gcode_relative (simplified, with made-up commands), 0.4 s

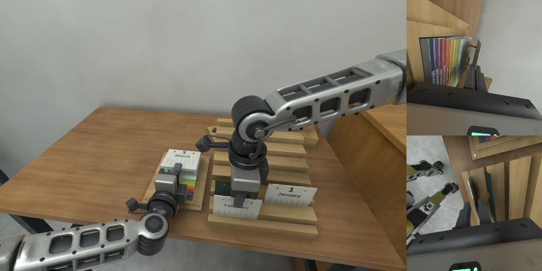R 334 -196 107, -1 0 -100, 88 -47 -1, 18. L 508 -96 66, 87 -47 -14, 13 -7 99, 1. Base. Head -21 37. Camera 121 -31 476, 75 -28 -60, -35 -94 0

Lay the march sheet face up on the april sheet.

T1 G91 G1 X-0.6 Y0.1 Z-9.6
T2 G91 G1 X1.1 Y-0.3 Z-6.2 A1.7 B3.0 C0.0 S0.4
